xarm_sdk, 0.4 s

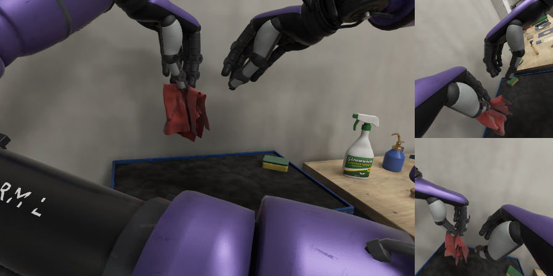R 718 252 359, 35 45 -82, 93 -13 33, 37, tips 26 50 218, 36 114 220, 7 113 219, -22 114 212, -48 117 191. L 768 374 334, 14 -20 -97, -63 74 -24, 0, tips 26 -71 217, 37 -95 220, 7 -89 219, -22 -88 212, -49 -92 191. Camera 12 541 431, 90 -29 -32, -29 -96 5
right.set_servo_cartesian([718.3, 251.6, 358.9, 158.1, -27.7, 92.4])
right.set_gripper_position(188)
right.move_thumb(26.5, 50.1, 218.1)
right.move_index(36.5, 113.7, 219.6)
right.move_middle(7.0, 113.3, 219.4)
right.move_ring(-21.8, 113.9, 212.4)
right.move_little(-48.2, 117.5, 191.2)
left.set_servo_cartesian([767.9, 373.9, 333.6, -166.0, -1.0, -139.9])
left.set_gripper_position(0)
left.move_thumb(26.3, -71.0, 217.1)
left.move_index(37.1, -94.9, 219.8)
left.move_middle(6.6, -89.2, 219.5)
left.move_ring(-21.6, -88.3, 212.4)
left.move_little(-48.6, -91.9, 190.6)

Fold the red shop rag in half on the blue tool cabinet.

right.set_servo_cartesian([712.6, 238.3, 317.1, 155.2, -41.4, 87.0])
right.set_gripper_position(187)
right.move_thumb(26.4, 50.4, 218.1)
right.move_index(36.6, 114.1, 219.1)
right.move_middle(7.0, 113.9, 219.4)
right.move_ring(-22.0, 114.0, 212.3)
right.move_little(-48.1, 117.4, 191.5)
left.set_servo_cartesian([780.8, 362.0, 322.8, -174.6, 0.1, -139.7])
left.move_thumb(28.7, -95.1, 208.2)
left.move_index(35.6, -80.6, 213.9)
left.move_middle(7.9, -81.7, 215.8)
left.move_ring(-21.6, -88.6, 212.5)
